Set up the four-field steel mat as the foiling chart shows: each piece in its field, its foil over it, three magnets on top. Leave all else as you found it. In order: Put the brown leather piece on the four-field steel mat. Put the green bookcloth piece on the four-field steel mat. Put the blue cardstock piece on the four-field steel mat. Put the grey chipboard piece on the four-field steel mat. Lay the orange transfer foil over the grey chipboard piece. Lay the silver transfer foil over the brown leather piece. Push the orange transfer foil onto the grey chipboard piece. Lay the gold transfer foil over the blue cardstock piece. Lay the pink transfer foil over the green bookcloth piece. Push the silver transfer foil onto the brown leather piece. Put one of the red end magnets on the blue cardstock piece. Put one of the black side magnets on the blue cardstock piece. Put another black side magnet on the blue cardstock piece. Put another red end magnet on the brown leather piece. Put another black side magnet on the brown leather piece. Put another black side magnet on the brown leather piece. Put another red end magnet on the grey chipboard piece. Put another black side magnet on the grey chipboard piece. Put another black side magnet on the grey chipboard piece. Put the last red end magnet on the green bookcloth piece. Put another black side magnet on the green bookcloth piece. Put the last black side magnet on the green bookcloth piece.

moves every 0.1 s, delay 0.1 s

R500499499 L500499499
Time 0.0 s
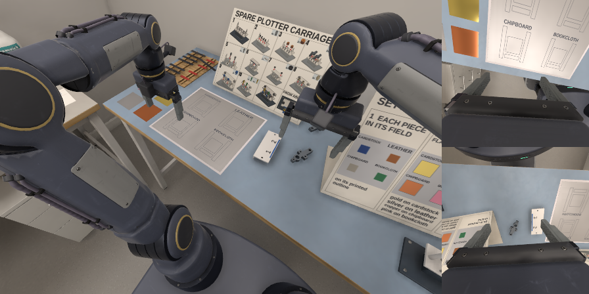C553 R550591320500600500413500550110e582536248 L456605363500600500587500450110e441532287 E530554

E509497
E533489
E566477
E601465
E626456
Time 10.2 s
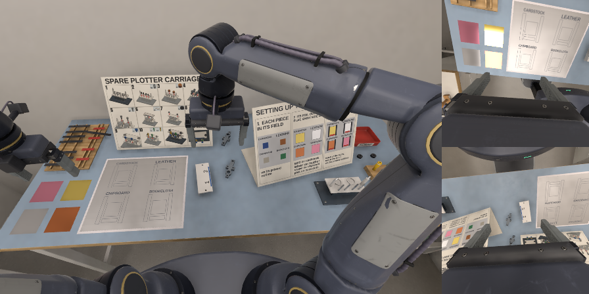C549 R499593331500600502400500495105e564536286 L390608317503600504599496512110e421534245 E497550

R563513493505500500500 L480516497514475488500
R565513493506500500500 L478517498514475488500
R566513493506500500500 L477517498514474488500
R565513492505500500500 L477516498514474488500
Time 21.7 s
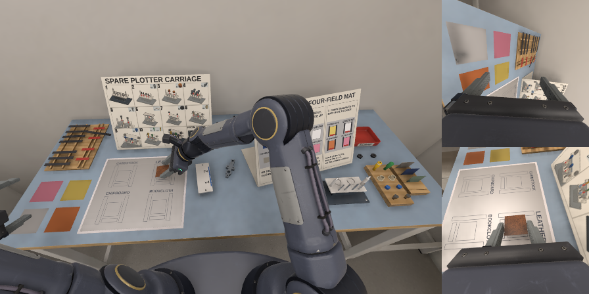C549 R444656353429571496494500600050e528561318 L352634314495557582497418557110e406541260 E497550

R502512500
R502514500
R502510499499500501500
R501505499
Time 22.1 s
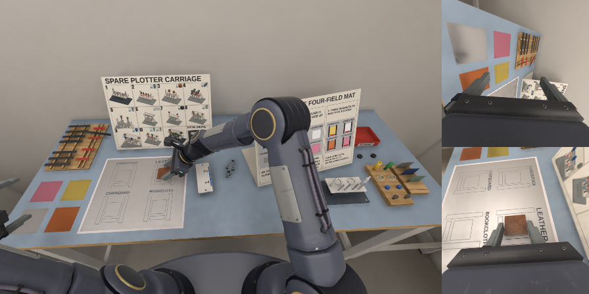C549 R444661353429570496495500600050e529564321 L352634314495557582497418557110e406541260 E497550

hold
R501500499
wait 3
R501499499500500500515
hold
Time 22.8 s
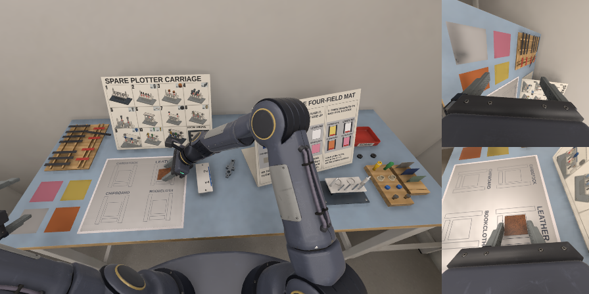C549 R444662353429570496495501600050e529565322 L352634314495557582497418557110e406541260 E497550

hold
hold
hold
hold
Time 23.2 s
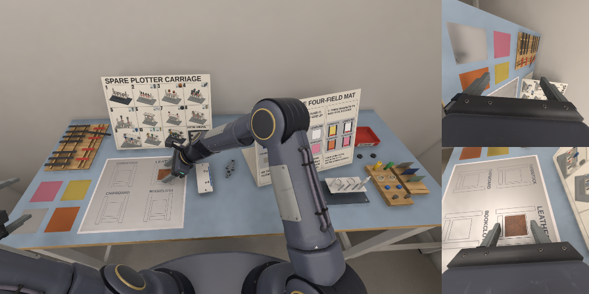C549 R444662353429570496495501600065e529565322 L352634314495557582497418557110e406541260 E497550

R502493499501500500500
R504482498
R513474494502498498500
R527474488504495496500
R542477481506493495500
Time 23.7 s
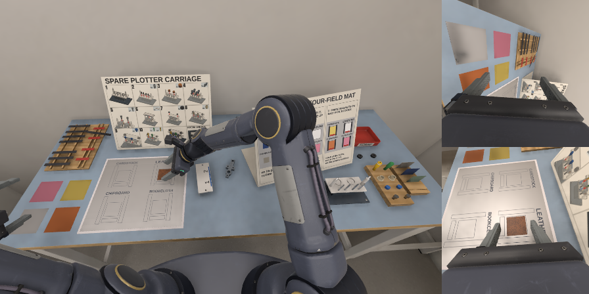C549 R446656353430571496494499600065e530560318 L352634314495557582497418557110e406541260 E497550

R553479477507491493500
R560480475508490492500
R562481474509489492500
R564482476509489492500
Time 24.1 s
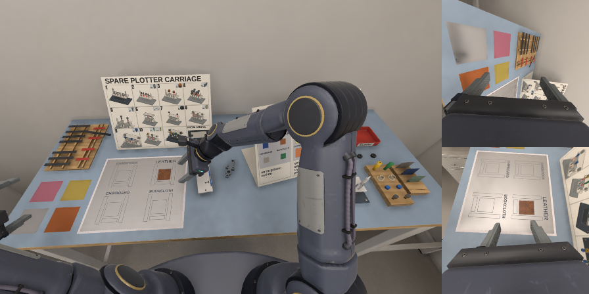C549 R469646343438578496480489597065e545543303 L352634314495557582497418557110e406541260 E497550

R564483479508489491500
R566483481508489491500
R566484482509489492500
R567484483509489492500
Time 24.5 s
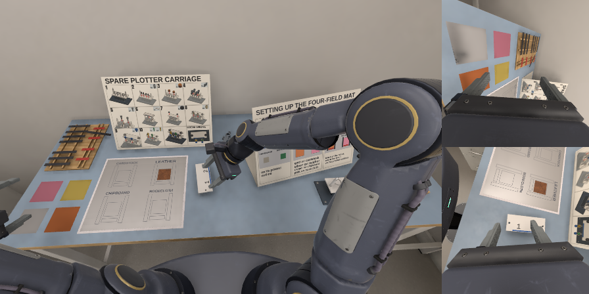C549 R495639335448585498464480591065e560535286 L352634314495557582497418557110e406541260 E497550

R567485484509489491500
R568485485509489491500
R567485485508490491500
R568485487508490491500
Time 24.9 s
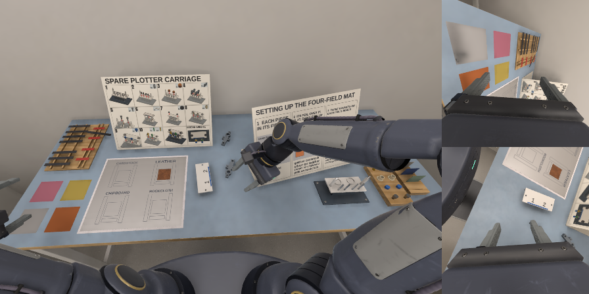C549 R518634329456590502450474583065e570533272 L352634314495557582497418557110e405541260 E497550

R570487489509489491500
R571490494509489491500
R570492498508489491500
R569493502508489491500
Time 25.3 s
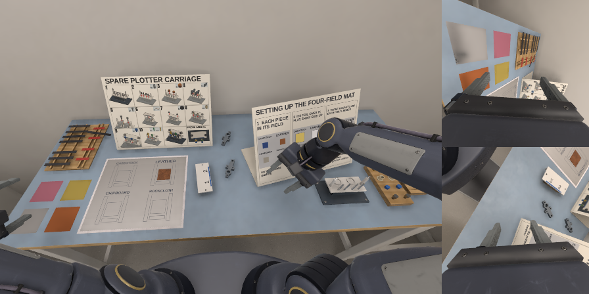C549 R550628325467594509434470569065e580535252 L352634314495557582497418557110e405541260 E497550

R571494504509489491500
R572494505509490491500
R572494505509490491500
R571495506509489491500
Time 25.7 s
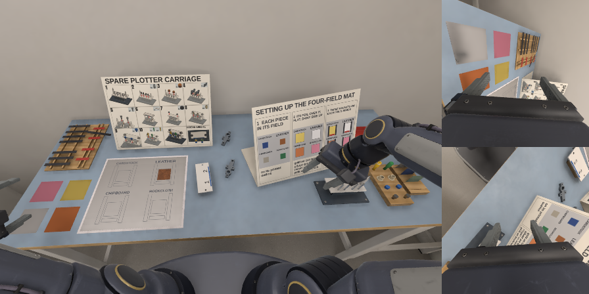C549 R574626327475596516423471557065e580535248 L352634314495557582497418557110e405541260 E497550

R570495506509489491500
R571495506509490491500
R570496505509490491500
R570498504509490491500
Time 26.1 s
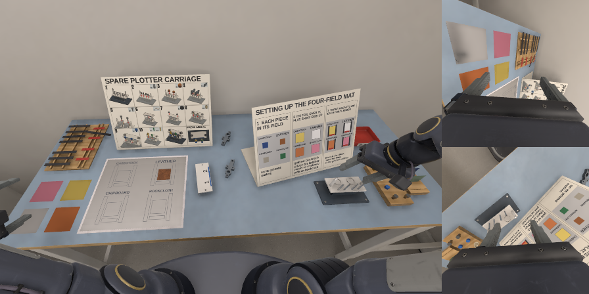C549 R606624329484595526411475538065e578534256 L352634314495557582497418557110e405541260 E497550

R569502504509490491500
R568508504509490491500e505510556
R567513503509490491500
R568516503510490491500
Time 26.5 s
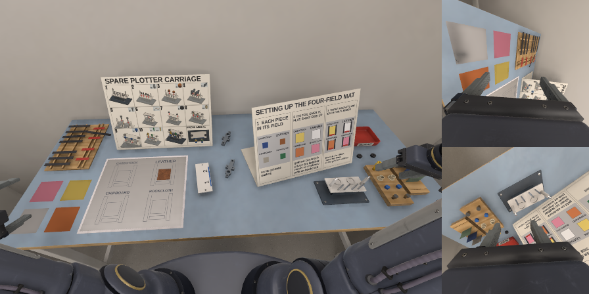C549 R634625331491593536404482522065e580538277 L352634314495557582497418557110e405541260 E497550

R568518502510490492500
R566518502510490492500
R565518502509490492500
R559519503509491492500
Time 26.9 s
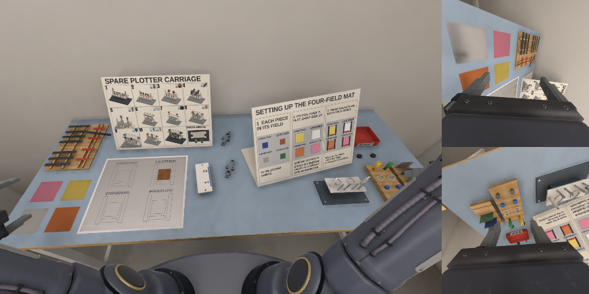C549 R662633332495588547401492506065e597553290 L352634314495557582497418557110e405541260 E497550

R549522505508492493500
R533523507506495495500
R518523509e517526508
R506517508502499499500
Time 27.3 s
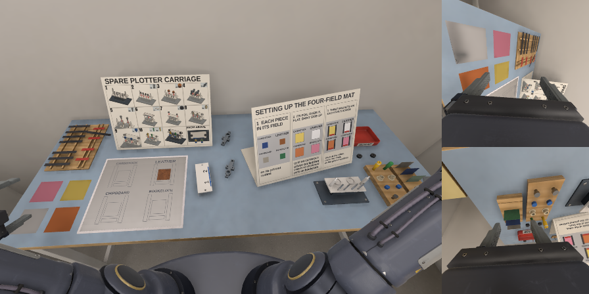C549 R679641334497584553400499495065e608565291 L352634314495557582497418557110e405541260 E497550

R501509505
R500503501
hold
hold
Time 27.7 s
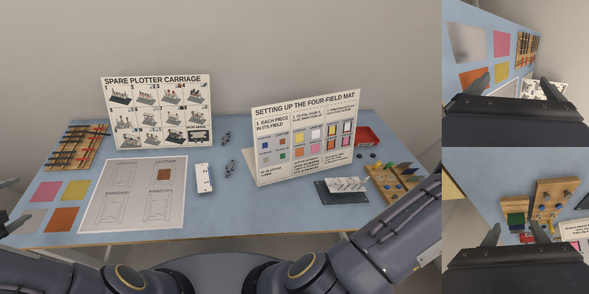C549 R681646336497584555400500494065e610569293 L352634314495557582497418557110e405541260 E497550

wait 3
R499499499
R498499499
hold
hold
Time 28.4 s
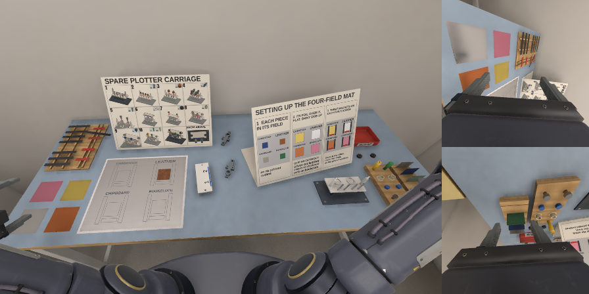C549 R680646336497584555400500494065e610569293 L352634314495557582497418557110e405541260 E497550

hold
R499507504
R498514508500501500500
R498517511
R499515510
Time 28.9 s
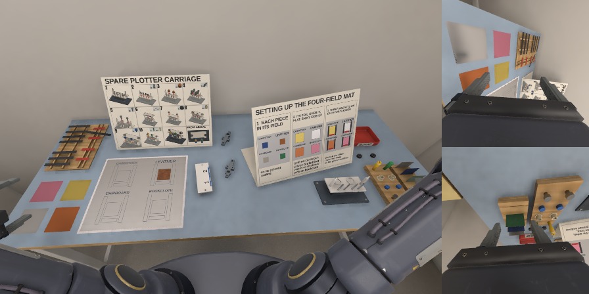C549 R680649338497584555400500495065e610571295 L352634314495557582497418557110e405541260 E497550

R499513508
R499510506
R499507504
hold
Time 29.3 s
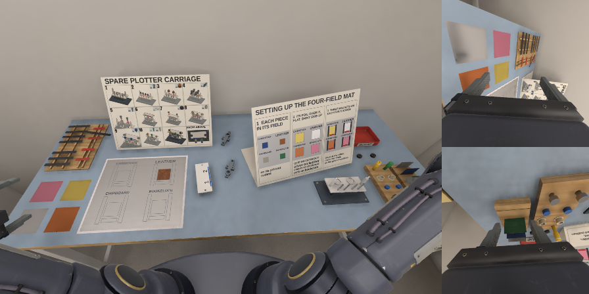C549 R679655342497584555400500495065e611574296 L352634314495557582497418557110e405541260 E497550

R500500499
hold
hold
R500499499500500500483
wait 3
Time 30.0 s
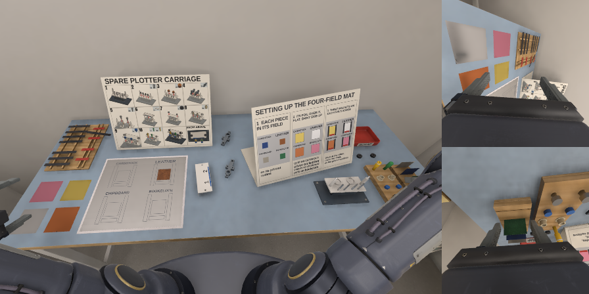C549 R680655342497584555400500495063e611574296 L352634314495557582497418557110e405541260 E497550

hold
hold
R499493499
R499482499
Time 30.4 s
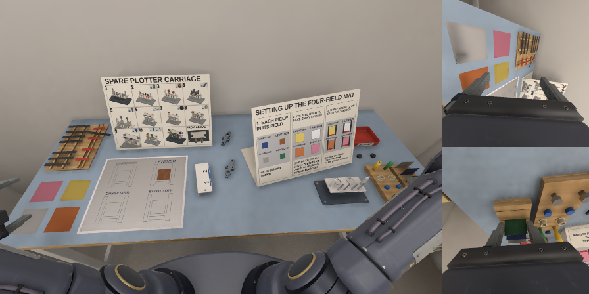C549 R680654342497584555400500495050e611574296 L352634314495557582497418557110e405541260 E497550

R498472498499500500500
R497467497499501501500
R490464493497503503500
R480458488495506505500
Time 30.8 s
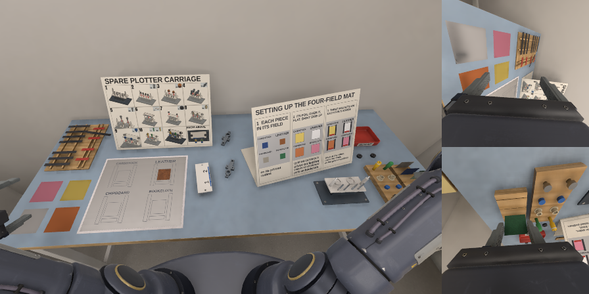C549 R679644342497584554400499496050e609569295 L352634314495557582497418557110e405541260 E497550

R467460485493508506500e468462496
R452467486492510507500
R441477488491510508500
R436484488491510508500
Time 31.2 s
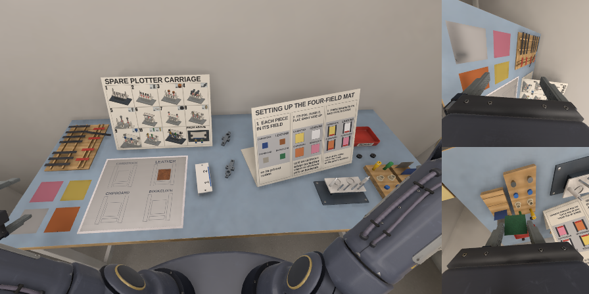C549 R661629336495590544401489511050e592550291 L352634314495557582497418557110e405541260 E497550

R434488489491510509500
R433489490491510509500
R434491491491510508500
R434492491490510508500
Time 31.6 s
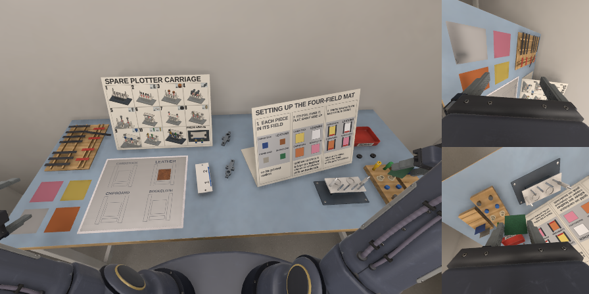C549 R634624332491593534406481527050e578537276 L352634314495557582497418557110e405541260 E497550

R434496492490510508500
R433499492491510509500
R434502493491509508500
R433504494491509508500
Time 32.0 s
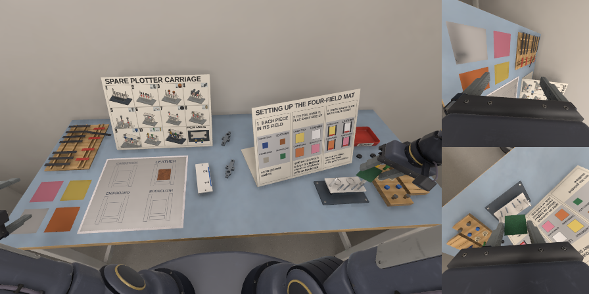C549 R607624329484596524413475543050e578534256 L352634314495557582497418557110e405541261 E497550

R432505495491510508500
R434505494491510508500
R434504494491510509500
R433504494492510509500
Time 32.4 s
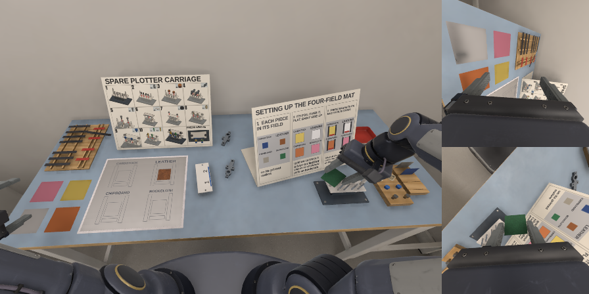C549 R579626327476596514423472558050e581535250 L352634314495557582497418557110e405541260 E497550

R432504494492510509500
R432504494491510509500
R435505495491510508500
R433507495491510508500
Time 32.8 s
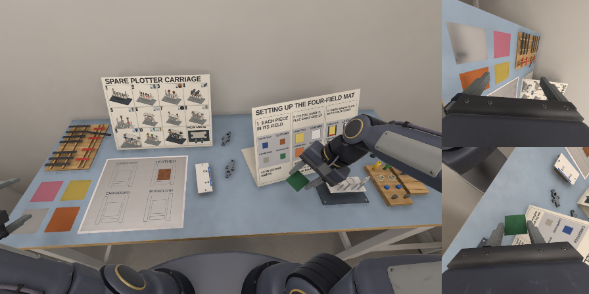C549 R555628325468594508434472570050e580535252 L352634314495557582497418557110e405541260 E497550

R435509495492510508500
R435511496492510509500
R435513496492510509500
R434515496492511509500e470496533
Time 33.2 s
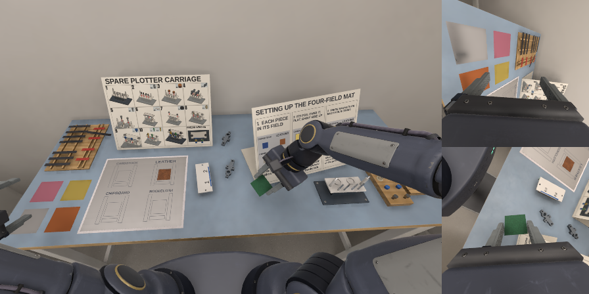C549 R525633323458591501449476583050e573533265 L352634314495557582497418557110e405541260 E497550

R434515496492511509500
R436514497492510509500
R436514497492510509500
R436514498492510508500
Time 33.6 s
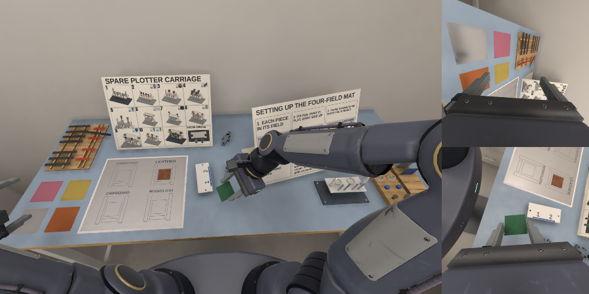C549 R497639322448585497465482592050e559533279 L352634314495557582497418557110e406541260 E497550

R436514498492511508500
R436513498492511509500
R435512498492511509500
R435512498492510509500
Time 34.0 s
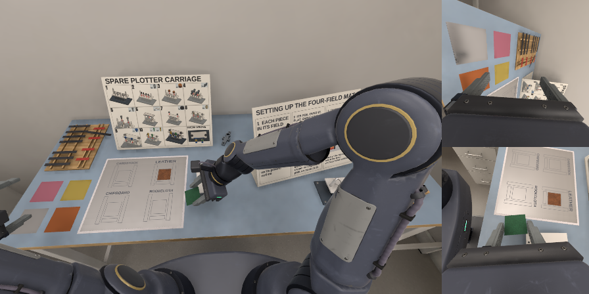C549 R470645320438578495480491598050e544537293 L352634314495557582497418557110e406541260 E497550

R439513499493510508500
R445514499494509508500
R457517499495507506500
R478518501497504504500e492524529
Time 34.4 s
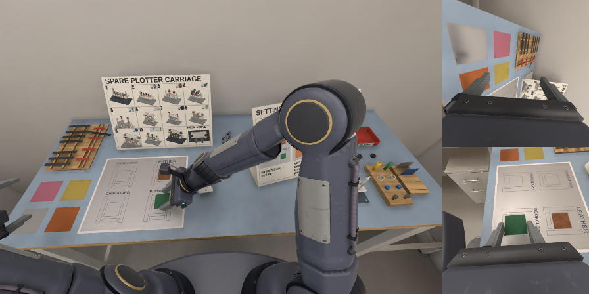C549 R450650319431572495491499600050e536545303 L352634314495557582497418557110e406541260 E497550

R492516501
R499509502
R500503501
L501499499
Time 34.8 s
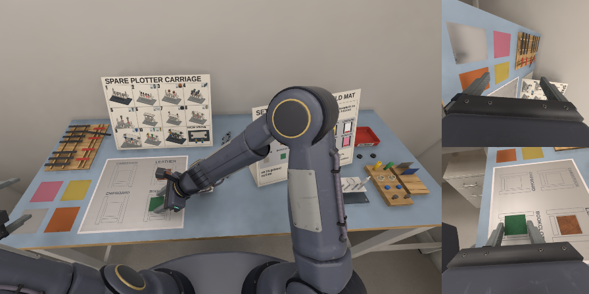C549 R446656320429571495494501600050e534552312 L352634314495557582497418557110e406541260 E497550

hold
R501500500500501500500
hold
hold
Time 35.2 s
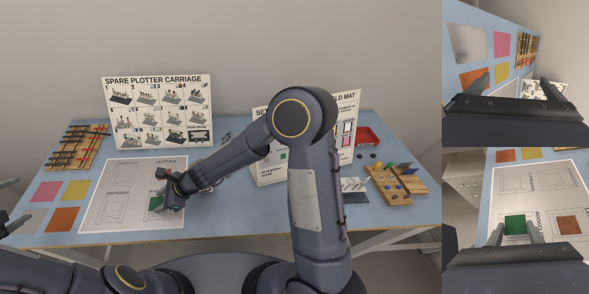C549 R445656320429571496495500600050e534553312 L352634314495557582497418557110e406541260 E497550

hold
hold
hold
R503500499
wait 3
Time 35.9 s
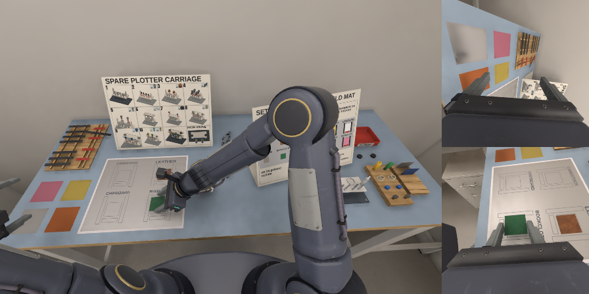C549 R446656320429571496495501600050e535553313 L352634314495557582497418557110e406541260 E497550

R501506499
R502513499500499501500
R502515500
R501511500
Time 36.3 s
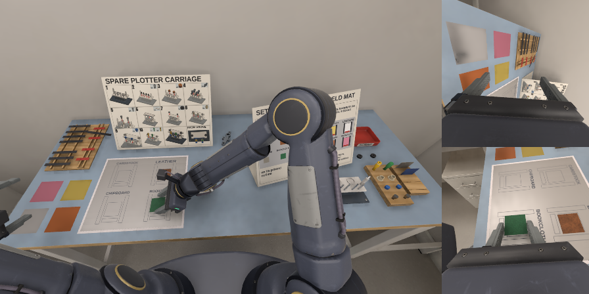C549 R446659320429570496494501600050e536556316 L352634314495557582497418557110e406541260 E497550

R501506499
hold
R501500499
hold
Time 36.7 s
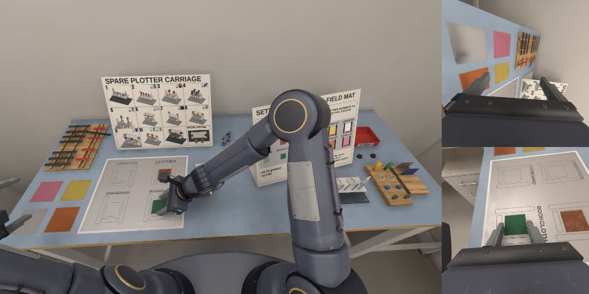C549 R446662320429570495494501600050e537560320 L352634314495557582497418557110e406541260 E497550

hold
hold
R501500499500500500515
hold
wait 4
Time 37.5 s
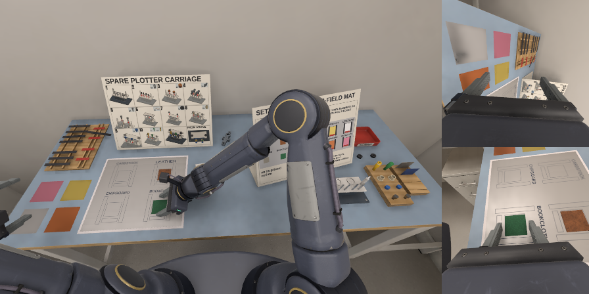C549 R446662320429570495494501600065e537560320 L352634314495557582497418557110e406541260 E497550

R502493499e502495496
R504482499e499481483
R513475499502498499500
R527474499504496497500
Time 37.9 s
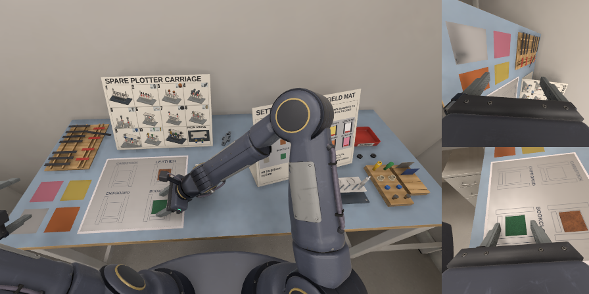C549 R447658320429570495494500600065e537553314 L352634314495557582497418557110e406541260 E497550

R543476500506493494500
R555478501508491493500
R563479501509490492500
R565481501509490492500
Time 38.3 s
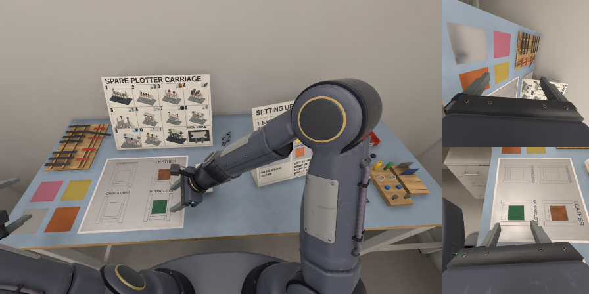C549 R462649321434575495485493599065e542542301 L352634314495557582497418557110e406541260 E497550

R566481502509489491500
R567482502509489491500
R567483502509489491500
R567485502509489491500
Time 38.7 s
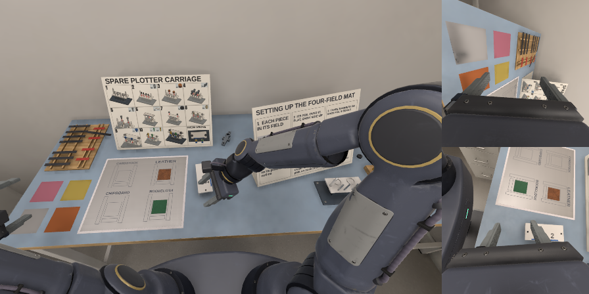C549 R489641322444583497470483594065e555534284 L352634314495557582497418557110e406541260 E497550

R567485503509489491500
R567485503508489492500
R568485503509489492500
R568485503509489491500
